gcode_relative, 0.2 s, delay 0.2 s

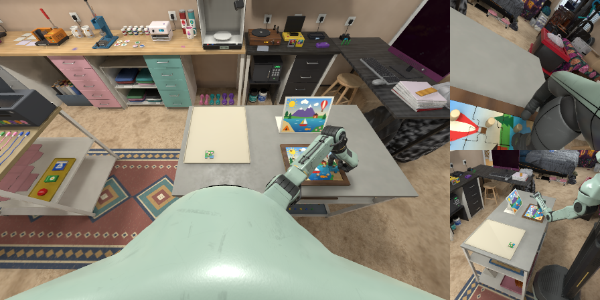R 466 -606 46, -2 -6 -100, -38 -92 7, 14, tips 19 33 149, 20 80 150, 8 52 90, -13 48 80. Base. Head 0 57. Camera 100 -19 774, 54 1 -84, 0 -100 -1

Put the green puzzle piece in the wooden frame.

G91 G1 X0.3 Y0.3 Z13.5 A0.0 B0.0 C0.5 S14.1
